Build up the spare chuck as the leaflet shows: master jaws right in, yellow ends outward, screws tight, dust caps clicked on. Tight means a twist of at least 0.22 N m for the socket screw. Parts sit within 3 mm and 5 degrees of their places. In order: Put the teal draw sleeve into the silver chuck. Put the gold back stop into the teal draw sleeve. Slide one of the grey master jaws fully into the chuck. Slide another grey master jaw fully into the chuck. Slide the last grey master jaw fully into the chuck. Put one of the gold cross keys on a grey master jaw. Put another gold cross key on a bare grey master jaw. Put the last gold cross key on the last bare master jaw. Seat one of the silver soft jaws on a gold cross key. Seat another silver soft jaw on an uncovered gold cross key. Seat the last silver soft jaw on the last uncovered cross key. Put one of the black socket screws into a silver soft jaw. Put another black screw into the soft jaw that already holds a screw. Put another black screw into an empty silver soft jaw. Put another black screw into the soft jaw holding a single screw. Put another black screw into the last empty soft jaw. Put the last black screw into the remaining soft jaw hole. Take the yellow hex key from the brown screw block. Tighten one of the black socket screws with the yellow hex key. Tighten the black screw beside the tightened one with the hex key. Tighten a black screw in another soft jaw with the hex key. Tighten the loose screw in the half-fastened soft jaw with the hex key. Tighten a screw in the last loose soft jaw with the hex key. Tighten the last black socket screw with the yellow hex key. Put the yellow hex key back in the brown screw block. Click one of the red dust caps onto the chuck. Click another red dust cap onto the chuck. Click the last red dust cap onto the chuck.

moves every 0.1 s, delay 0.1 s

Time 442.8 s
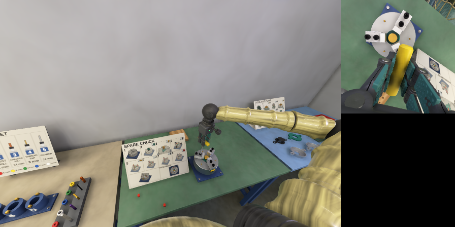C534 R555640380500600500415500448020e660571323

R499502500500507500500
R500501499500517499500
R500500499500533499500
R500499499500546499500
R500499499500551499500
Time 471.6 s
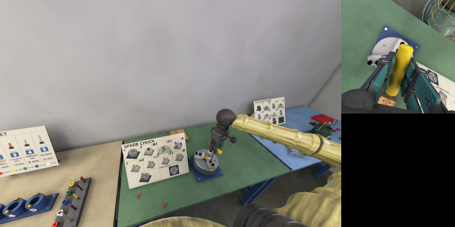C534 R569639365500600500411500454020e671591301

R500503500500501500500
R500504500
R499503500500503500500
R499501500500507500500
R500500499500518500500
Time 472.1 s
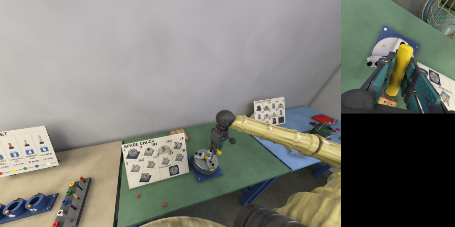C534 R569641365500600500410500457020e671591301

R500500499500535500500
R500499499500547500500
R500499499499551500500
R500499499499552500500
R500499499499552500500
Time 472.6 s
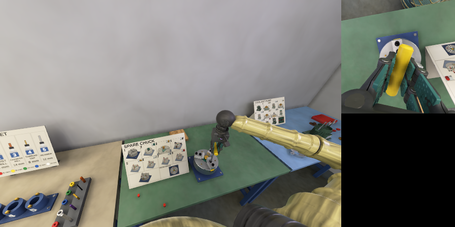C534 R569641365500600500404500530020e671591301

R500499498499551500500
R499499498499551500500
R499499498499552499500
R499499498499552499500
R499500498499552500500
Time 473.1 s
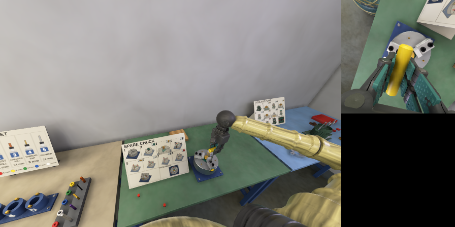C534 R569641364500600500471500596020e671592300

R499500498500552500500
R499500498499552500500
R498500499499551500500
R498500499499551500500
R498500499499552500500
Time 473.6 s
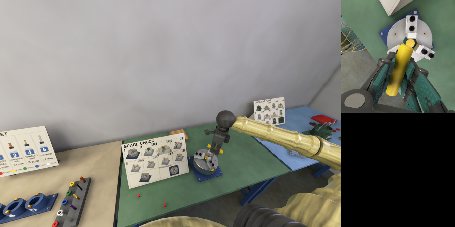C534 R569641364500600500562500578020e671592300

R498500499499552500500
R498500499499552500500
R498499499499552500500
R498499499499552500500
R498500500499551500500
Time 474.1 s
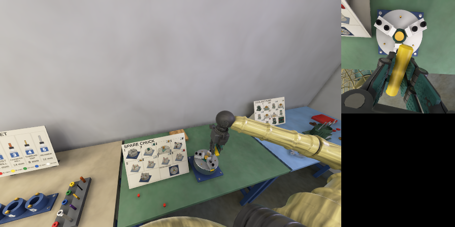C534 R569641364500600500600500492020e671592301

R498500500499551500500
R498499500499552500500
R499499500499552500500
R499499500499552500500
R499499500500552500500
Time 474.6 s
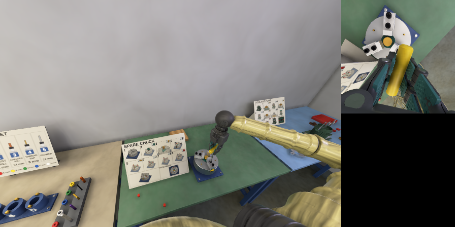C534 R568642364500600500550500413020e670591302

R499499500500552500500
R500499501499545500500
R499497500
R499494500500501501500
R499493499500485501500
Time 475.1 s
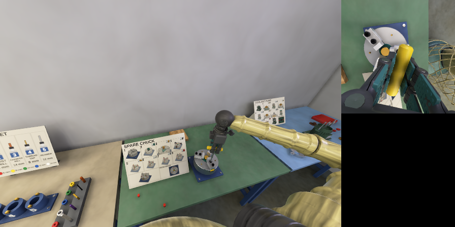C534 R568641365500600500484500401020e670591302

R499495498500468501500
R499499498501455500500
R499500499501450500500
R499500499500449500500
R499499499500449500500
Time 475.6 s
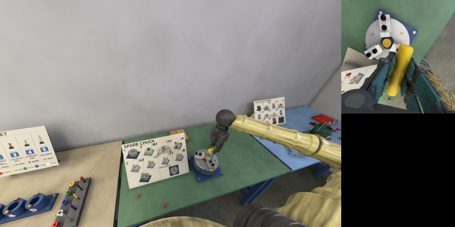C534 R568640364500600500552500415020e670591301

R500499498501449500500
R500499498501449500500
R500499498500449500500
R500499499500448500500
R500500500500448500500
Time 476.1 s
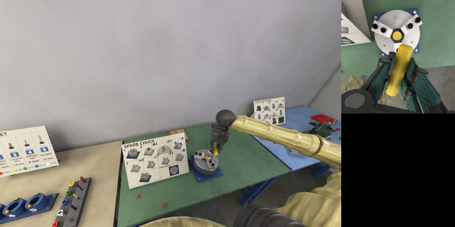C534 R568640364500600500599500484020e671591301

R501500499500449500500
R501499499500449501500
R501499500500448501500
R500499500500448500500
R500499500500449500500
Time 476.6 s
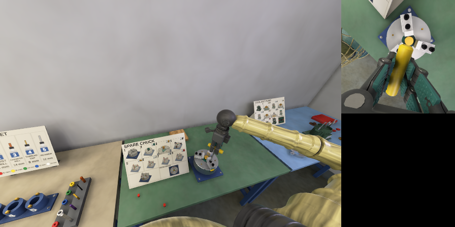C534 R569640364500600500561500579020e671592300

R500499500500449500500
R500499501501448500500
R500499501501448500500
R500500501500449500500
R499500501500449500500
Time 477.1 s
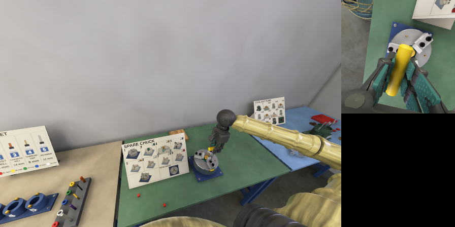C534 R569640364500600500469500595020e671592300

R499499500500448500500
R499499500500448500500
R499499500500449500500
R499499501500449500500
R498499501500449501500
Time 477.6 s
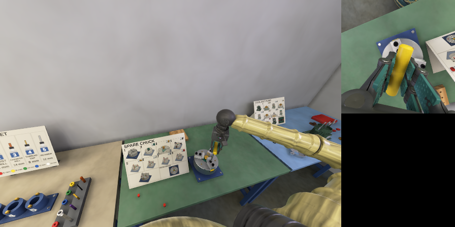C534 R569640365500600500408500538020e671591301

R498499500500448501500
R498499500501451500500
R499500500501468500500
R499500499500488500500
hold
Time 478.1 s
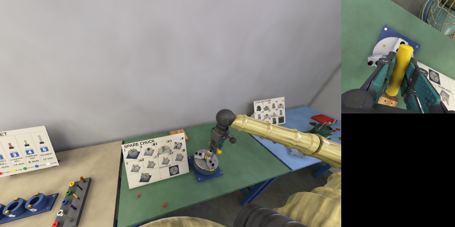C534 R569640365500600500410500456020e671590301

R499499500500500500500
hold
R500500499
R500501499
R500503499
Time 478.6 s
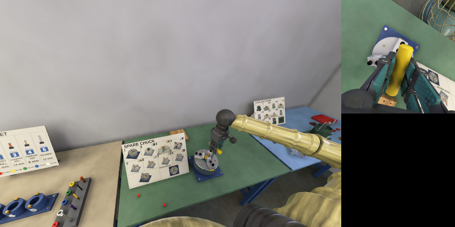C534 R569640365500600500411500454020e671591301

R499503499500501500500
R499502499500505500500
R500501499500512500500
R500500500499527500500
R500499500499542500500
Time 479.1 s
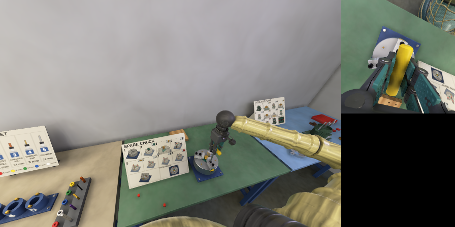C534 R569642365500600500406500467020e671591301

R500499499499550500500
R500499499500551500500
R500499499500551499500
R500499499499552500500
R500499499499552500500
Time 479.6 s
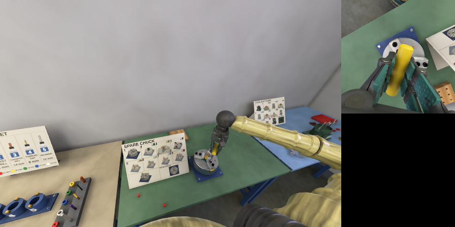C534 R569642365500600500417500556020e671591301

R499499498500551500500
R499499498500551499500
R499499498500552500500
R499499499499552500500
R499499499499552500500
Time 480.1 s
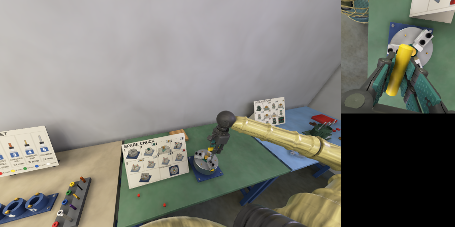C534 R570642364500600500500500600020e671592300

R498499499500552500500
R498499498500551500500
R498499499500551500500
R498499499499552500500
R498499499499552500500
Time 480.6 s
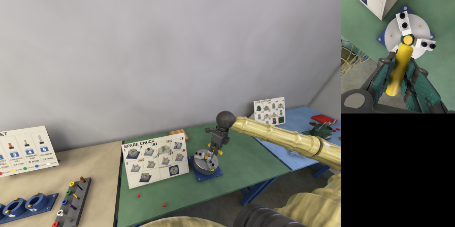C534 R569642364500600500582500557020e671592300

R498499499500552500500
R498499500500552500500
R498499500499551500500
R498499500499551500500
R498499500500552500500
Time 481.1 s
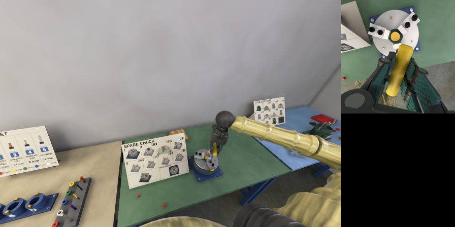C534 R568642364500600500593500465020e671592301

R498499500500552500500
R499499501499551500500
R499499501499551501500
R499499500500552500500
R499499500500552500500
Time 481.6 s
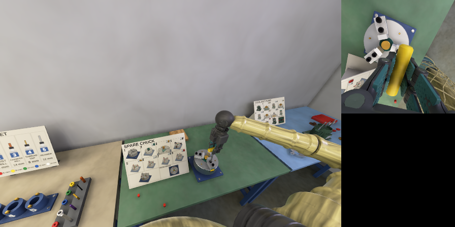C534 R568642365500600500524500403020e670591302

R499498500500535500500
R499496500500510501500
R499493500500494501500
R499494499500477500500
R499497498500460500500
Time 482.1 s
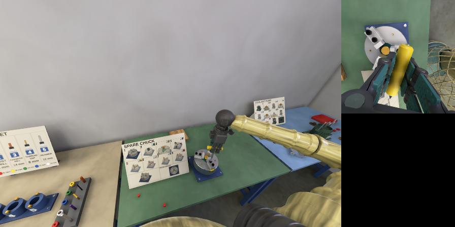C534 R568640365500600500492500400020e670591302

R499499498500451500500
R500499498500449501500
R500500498501449501500
R500500499501449500500
R499499499500449500500
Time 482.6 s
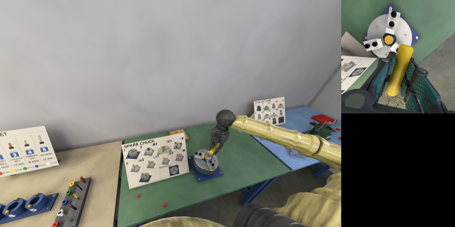C534 R568640364500600500575500433020e671592301

R499499499500449500500
R500499499500449500500
R501499499500448500500
R501499499500448500500
R500500499501449501500
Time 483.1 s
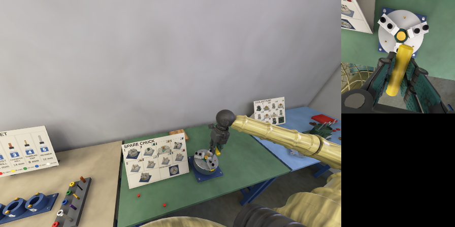C534 R569640364500600500597500524020e671591301

R500500499500449501500
R501499500500448500500
R501499500500448500500
R500499500500449500500
R500499500501449500500
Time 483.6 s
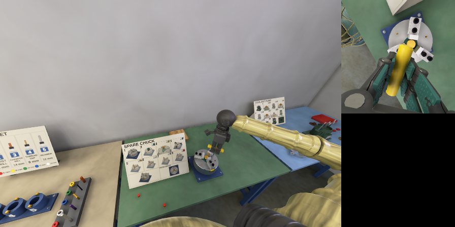C534 R569640364500600500536500593020e671592300

R500499501501449500500
R500499501500448500500
R499499501500448500500
R499500501500449500500
R499500500500449500500
